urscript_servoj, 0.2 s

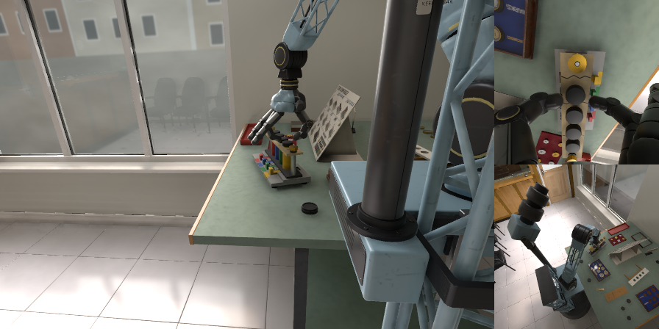R joints -23 26 12 115 -5 39 -70, 543 322 148, -1 3 -100, -31 95 3, 42, tips 0 -34 158, 30 125 157, 0 31 160, -30 125 157. Torso joints 530. Base. Camera -404 337 441, 92 13 -38, 12 -99 -5
servoj([-0.4041, 0.4483, 0.2051, 2.0118, -0.0939, 0.6843, -1.2204])
rq_move(185)
set_thumb([0.000, -0.034, 0.158])
set_index([0.030, 0.125, 0.157])
set_middle([0.000, 0.031, 0.160])
set_ring([-0.030, 0.125, 0.157])
set_torso([0.530])
set_base([0.000, 0.000, 0.0000])

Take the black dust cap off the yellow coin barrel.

servoj([-0.4061, 0.4593, 0.2033, 2.0181, -0.0984, 0.6659, -1.2170])
set_thumb([0.000, -0.034, 0.159])
set_middle([0.000, 0.032, 0.160])
